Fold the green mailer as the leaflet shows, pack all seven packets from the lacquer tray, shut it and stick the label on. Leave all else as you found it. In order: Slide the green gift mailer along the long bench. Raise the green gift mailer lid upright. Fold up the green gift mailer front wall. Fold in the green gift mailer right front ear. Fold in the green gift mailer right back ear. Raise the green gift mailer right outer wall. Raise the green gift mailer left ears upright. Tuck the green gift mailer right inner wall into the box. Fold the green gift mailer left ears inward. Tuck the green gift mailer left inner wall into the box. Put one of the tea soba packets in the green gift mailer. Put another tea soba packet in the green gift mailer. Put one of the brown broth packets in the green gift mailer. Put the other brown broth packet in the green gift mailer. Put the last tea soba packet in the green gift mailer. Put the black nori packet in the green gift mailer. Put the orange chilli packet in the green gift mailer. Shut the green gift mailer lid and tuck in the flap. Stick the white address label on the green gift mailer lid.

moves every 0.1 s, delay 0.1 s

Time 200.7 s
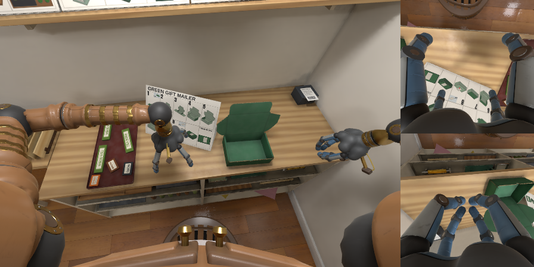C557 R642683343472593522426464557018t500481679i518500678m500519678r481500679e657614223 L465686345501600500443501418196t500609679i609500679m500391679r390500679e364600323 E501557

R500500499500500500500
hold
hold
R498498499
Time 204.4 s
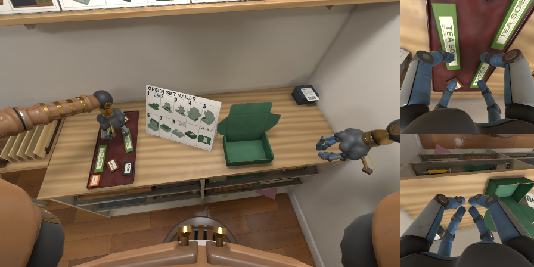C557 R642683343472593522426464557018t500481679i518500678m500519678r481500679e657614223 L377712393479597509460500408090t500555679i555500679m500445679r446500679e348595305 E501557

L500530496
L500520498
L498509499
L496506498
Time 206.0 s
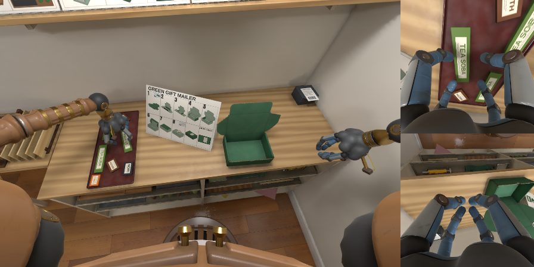C557 R642683343472593522426464557018t500481679i518500678m500519678r481500679e657614223 L385716387498600501461500408090t500555679i556500679m500445679r446500679e347599301 E501557

hold
L500499499500500499500
hold
hold
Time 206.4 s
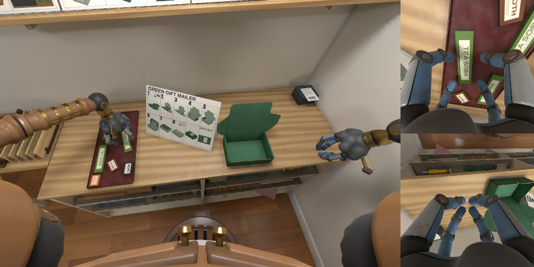C557 R642683343472593522426464557018t500481679i518500678m500519678r481500679e657614223 L385716386500600500461500408090t500555679i555500679m500445679r446500679e347600301 E501557

hold
L499500499
hold
L499500498
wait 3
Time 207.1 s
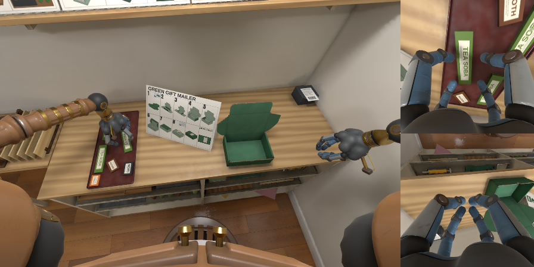C557 R642683343472593522426464557018t500481679i518500678m500519678r481500679e657614223 L385716386500600500461500408090t500555679i555500679m500445679r446500679e347600300 E501557

L500505511
L500511521
L500516516
L499518505
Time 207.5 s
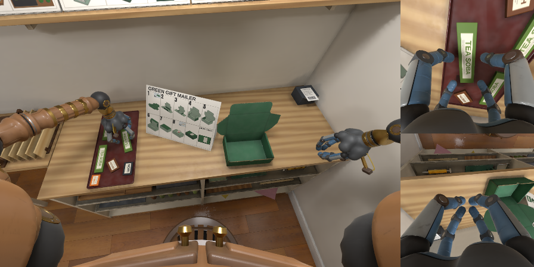C557 R642683343472593522426464557018t500481679i518500678m500519678r481500679e657614223 L385721392500600500461500408090t500555679i555500679m500445679r446500679e351603305 E501557

L499517499
L499513498e506506504
L500507498
Lr499500500
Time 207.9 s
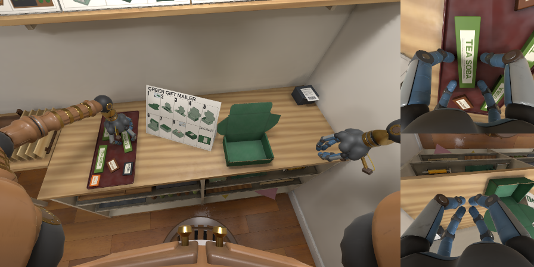C557 R642683343472593523426464557018t500481679i518500678m500519678r481500679e657615223 L385726393500600501461501408090t500555679i554500678m500445679r446500679e353606306 E501557

hold
Li501500501
Lt500497500i498500501m500502500r502500500
Lt500492500i493500500m500508500r508500500
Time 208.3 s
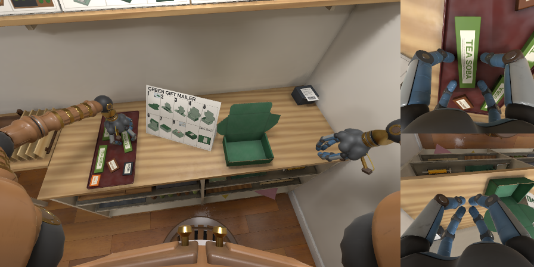C557 R642683343472593522426464557018t500481679i518500678m500519678r481500679e657615223 L385726393500600501461501408089t500554679i554500678m500446679r446500679e353606306 E501557

Lt500488500i489500500m500511500r511500500
Lt500488500i488500500m500512500r511500500
Lt500488500i489500500m500511500r511500500
Lt500495500i489500500r511500500
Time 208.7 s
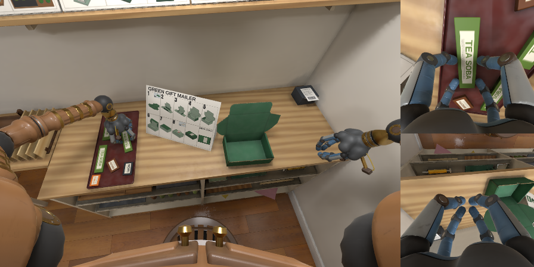C557 R642683343472593522426464557018t500481679i518500678m500519678r481500679e657615223 L385726393500600500461500408067t500543679i544500679m500456679r456500679e353606306 E501557

Lt500496498i494500498m500506498r505500498
Lt500488494i482501492m500518492r516499492
Lt500479490i471500486m499529486r527499486
L499500499t500478490i469502486m498530486r529498486
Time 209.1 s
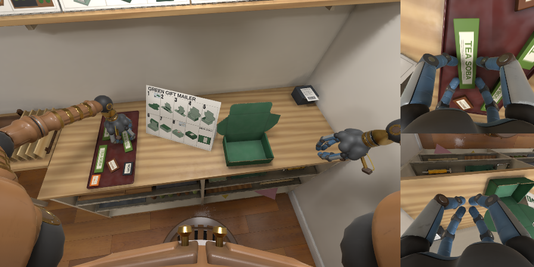C557 R642683343472593522426464557018t500481679i518500678m500519678r481500679e657615223 L385726392500600500461500408061t500540678i541498678m502460677r460502677e353606306 E501557

L500496500i471506487m495525489r525494489
L500491500i473511488m492522490r522489491
L500486499i473512488r522488491
L499479498t500483492i473514487r522487490
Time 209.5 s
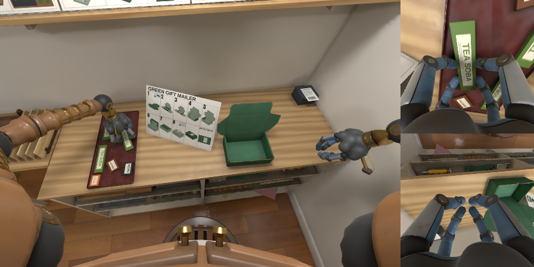C557 R642683343472593522426464557018t500481679i518500678m500519678r481500679e657614222 L385724392500600500461500408053t500537677i539494677m505464676r464506676e353605305 E501557

L499473497
L499471497i473516487m490523490r522486490e492482500
L501474497i473517487r522485490
L500484498
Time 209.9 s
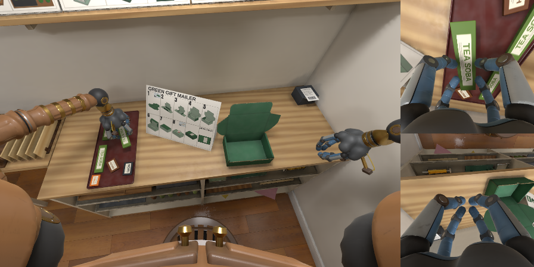C557 R642683343472593522426464557018t500481679i518500678m500519678r481500679e657614223 L385712392500600501461501408054t500537677i539494677m505464676r464506676e348597304 E501557

L500494499i473518486m488523489r522483489
Li473519486
Li473520486m487523489r522482489
L503499497500499500500
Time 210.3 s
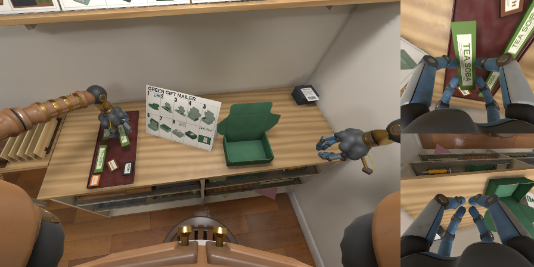C557 R642683343472593522426464557018t500481679i518500678m500519678r481500679e657614223 L385710392500600501461500408054t500537677i539495677m505464676r464505676e348597304 E501557

L520493488500494500500t501483492i473521486m486523489r522480489
L540486478500489500500
L556482470500485500500e500499501
L565482466500482500500m484523489r522479489e504502505
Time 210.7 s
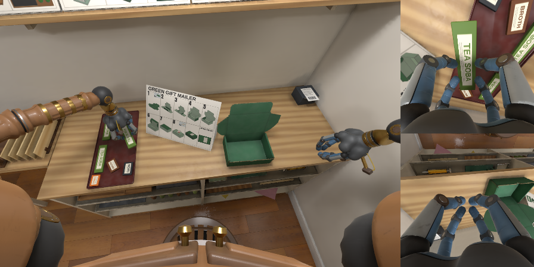C557 R642683343472593522426464557018t500481679i518500678m500519678r481500679e658614222 L401706383500600501476501403054t500537677i539495677m505464676r464505676e347596302 E501557

L566488469499482500500e510510510
L564495474499483499500e516517515
L562499477499484499500t501483492m483523488r523480488e520521517
L563499477499483499500e524523519
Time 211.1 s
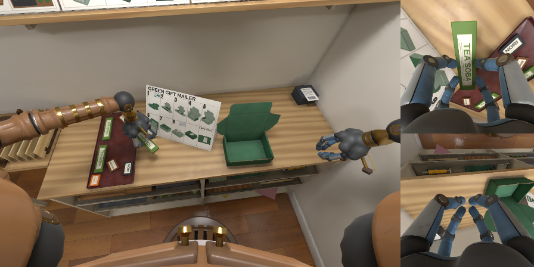C557 R642683343472593522426464557018t500481679i518500678m500519678r481500679e657614223 L429702372499600501502501400054t500537677i539495677m505464676r464504676e352602307 E501557

L563500476500482500500t501483492m482523488e527526519
L563500475500482500500e531528519
L563498475500483499500t501483492m481523488e534528519
L563497476500483499500e538528520
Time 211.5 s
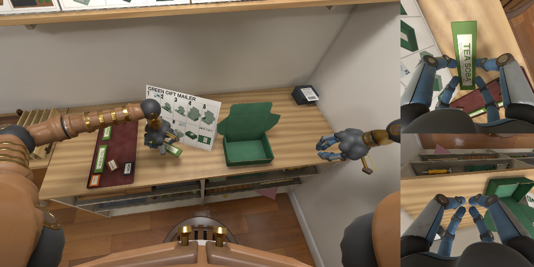C557 R642683343472593522426464557018t500481679i518500678m500519678r481500679e657614223 L453702362499600500526501403054t500537677i539495677m505464676r464504676e361611313 E501557

L563498478500483499500t501483492m480523488e543529520
L563498478500484499500t501483492e547528519
L563498481500484500500t501483492m479523487e551526518
L563499484500485500500t501483492e555524517
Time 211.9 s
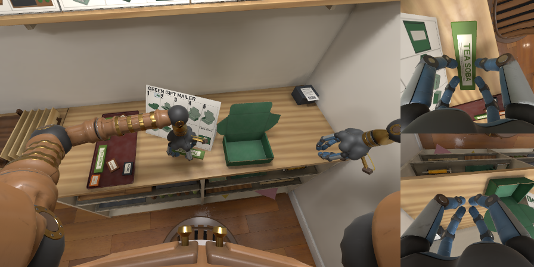C557 R642683343472593522426464557018t500481679i518500678m500519678r481500679e657614223 L485701352499600500552500415054t500537677i539495677m505464676r464504676e385626324 E501557

L563500488500486499500t502483492e557521516
L562500491501487499500t502483492e557517515
L561499500501489499500t502483492e559510516
L560498509501491499500t502483492e561502517
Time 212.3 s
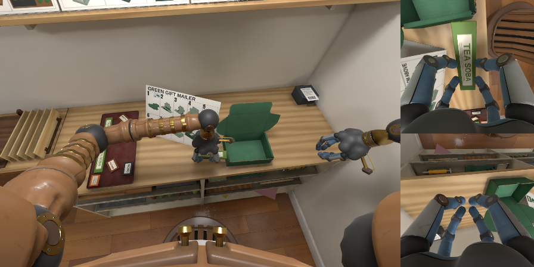C557 R641683343472593522426464557018t500481679i518500678m500519678r481500679e657614223 L512702349499600500568500427054t500537677i539495677m505464676r464504676e410633331 E501557

L561498516501493499500t502483492e562496517
L562498520501494499500t502483492e564492516
L564499522501495498500t502483492e565488514
L564502522501497498500t502483492e566484510
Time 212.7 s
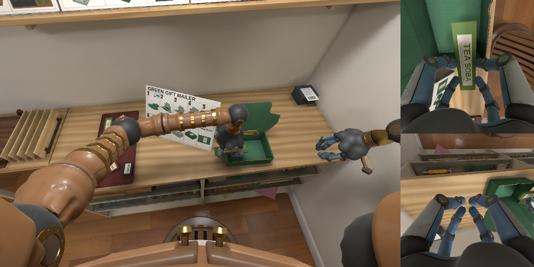C557 R641683343472593522426464558018t500481679i518500678m500519678r481500679e656614222 L540702357498600499575500434054t500537677i539495677m505464676r464504676e439630337 E501557

L560510521t502483492e564485504
L552522518502500498500t502483492e559490497
L532541512t502483492e543502490
L513554506t502483492e526511485
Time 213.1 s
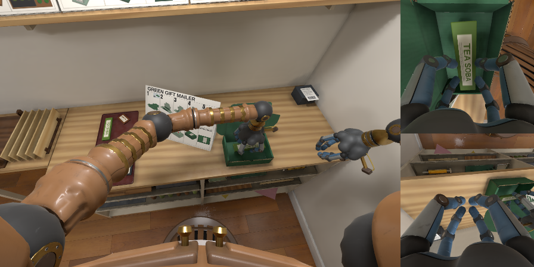C557 R641683343472593522426464558018t500481679i518500678m500519678r481500679e656614222 L562713364498600498576501435054t500537677i539495677m505464676r464504676e463626336 E501557

L501543504t502483492
L497522504t502483492
L497508503t502483492
Lt502483492
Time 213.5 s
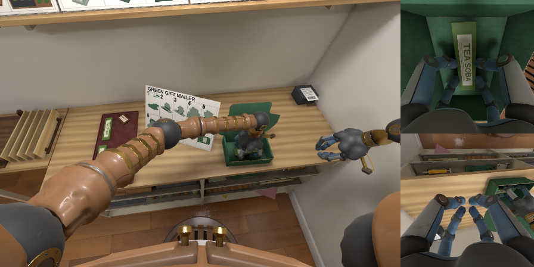C557 R641683343472593522426464557018t500481679i518500678m500519678r481500679e656614222 L563726365499600499576500435054t500537677i539495677m505464676r464504676e467630332 E501557

Lt502483492
Lt502483492
Lt502483492
Lt502483492
Lt502483492
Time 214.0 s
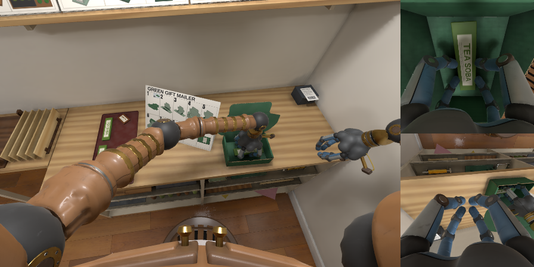C557 R641683343472593522426464557018t500481679i518500678m500519678r481500679e656614222 L563726365500600500576500435054t500537677i539495677m505464676r464504676e466630333 E501557

L498498499t502483492
Lt502483492
L499498499t502483492
Lt502483492
Lt502483492
L499499499t501491497i485510494m490513495r512491495
Lt500499500i499500500m500501500r501500500
